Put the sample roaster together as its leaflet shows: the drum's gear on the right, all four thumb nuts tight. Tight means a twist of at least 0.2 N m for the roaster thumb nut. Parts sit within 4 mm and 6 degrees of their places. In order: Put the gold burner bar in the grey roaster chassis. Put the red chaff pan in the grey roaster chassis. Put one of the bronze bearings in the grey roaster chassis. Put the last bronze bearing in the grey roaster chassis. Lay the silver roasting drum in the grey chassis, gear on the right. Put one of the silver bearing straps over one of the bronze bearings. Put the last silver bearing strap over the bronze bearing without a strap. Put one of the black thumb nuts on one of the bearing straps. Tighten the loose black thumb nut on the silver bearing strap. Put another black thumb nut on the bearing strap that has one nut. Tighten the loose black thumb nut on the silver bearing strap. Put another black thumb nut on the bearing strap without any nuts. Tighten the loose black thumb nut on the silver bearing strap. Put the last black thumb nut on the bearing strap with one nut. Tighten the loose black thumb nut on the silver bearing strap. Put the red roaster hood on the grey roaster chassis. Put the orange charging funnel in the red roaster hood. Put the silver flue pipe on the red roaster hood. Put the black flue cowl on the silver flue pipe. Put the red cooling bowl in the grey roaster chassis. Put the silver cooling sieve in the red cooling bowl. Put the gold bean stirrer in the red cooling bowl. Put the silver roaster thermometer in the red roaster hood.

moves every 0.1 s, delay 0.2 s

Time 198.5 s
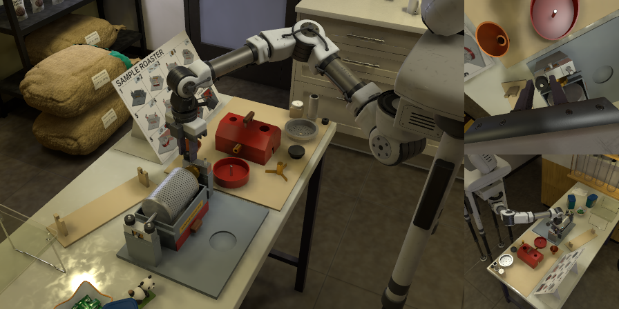C538 R472699508500600500576500435031e553631548

R500500501500447500500
R500500500500445500500
R500500500500444501500
R500500499500444501500
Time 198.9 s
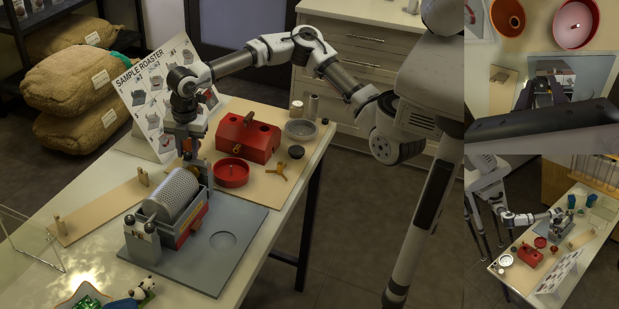C538 R472699508500600499599500485031e552636550

R500500500501445501500
R500500500501445500500
R500500500500444500500
R500500500500444500500
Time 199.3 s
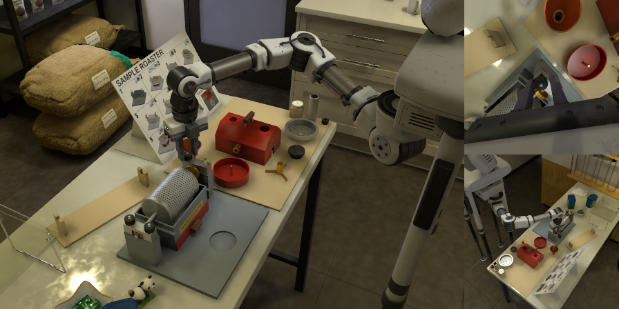C538 R472699508499600499577501564031e551641551

R500501500500444501500
R500501499500444501500
R500500500501445500500
R500500500501445500500
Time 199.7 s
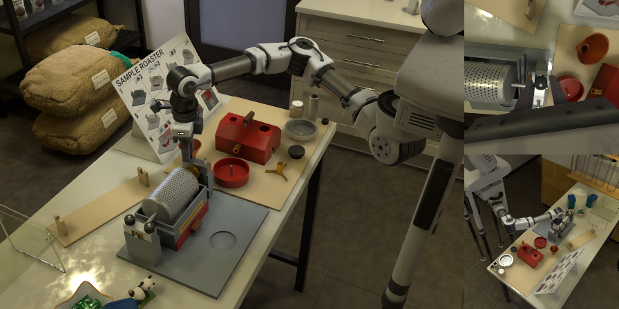C538 R472699508500600499503501600031e551646552

R500500500500444500500
R500500500500444500500
R500500500500445500500
R500500500500445500500
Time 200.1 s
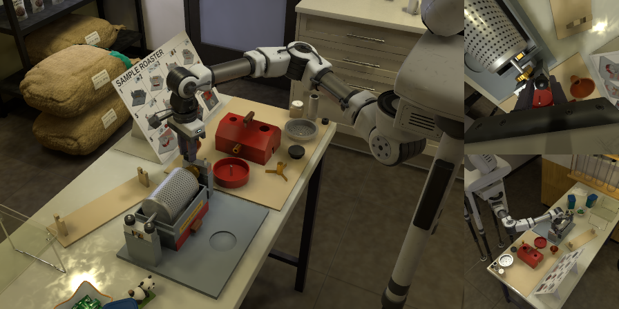C538 R472699508500600500427500569031e550649553

R500500501500444501500
R500500500500444501500
R500501500500445500500
R500500499500445500500
